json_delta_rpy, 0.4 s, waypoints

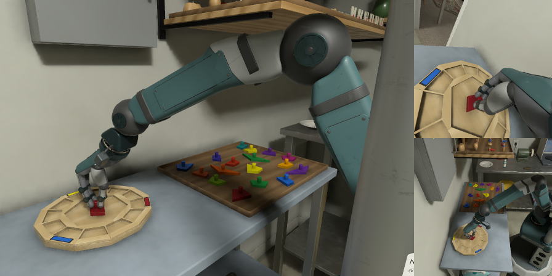R 395 495 43, -1 -2 -100, 58 81 -2, 6, tips 15 34 125, 24 55 126, 7 56 126. Base. Camera -216 356 367, 94 -20 -28, -20 -98 1

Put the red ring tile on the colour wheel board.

{"arm": {"position": {"x": 5.8, "y": -39.7, "z": 13.7}, "rotation": {"roll": 0.0, "pitch": 0.1, "yaw": -0.5}, "grip": 0.00, "thumb": {"thumb_x": 0.1, "thumb_y": 3.7, "thumb_z": -0.9}, "index": {"index_x": -0.5, "index_y": -2.1, "index_z": -0.7}, "middle": {"middle_x": -0.1, "middle_y": -0.5, "middle_z": -0.9}}, "base": {"forward": 0.1, "left": 0.0, "turn_left": -0.1}}
